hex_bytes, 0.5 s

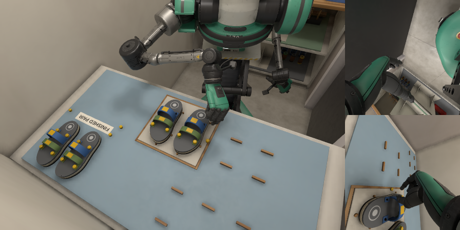R 74 646 428, -37 91 -21, 49 0 -87, 8, tips 15 30 124, 15 63 125, 7 43 74, -10 40 66, -21 39 59. L 494 944 837, -5 61 79, -72 -57 39, 96, tips 15 12 123, 21 -106 124, 4 -106 125, -13 -107 122, -28 -104 102. Base. Camera 1596, -8 81 58, 99 10 0

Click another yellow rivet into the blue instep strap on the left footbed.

7D992E81F9A27FDB96DF57FC7E78007FF82F800800800800800800800800800800800800800800800800000800800800800800800800800800800800800800800800800800800
